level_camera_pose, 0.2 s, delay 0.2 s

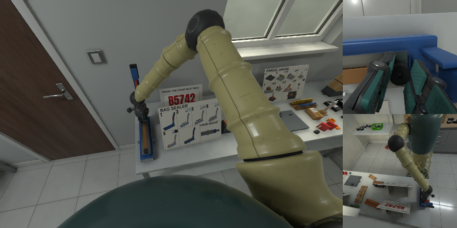R -199 740 590, -3 99 13, 16 -12 98, 24. Base. Head -8 49. Camera 846, 0 76 65, 100 0 0
R450685397497599513516488598024 B500500500 E500500

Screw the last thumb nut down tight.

R450685397498599513582495557018 E499499
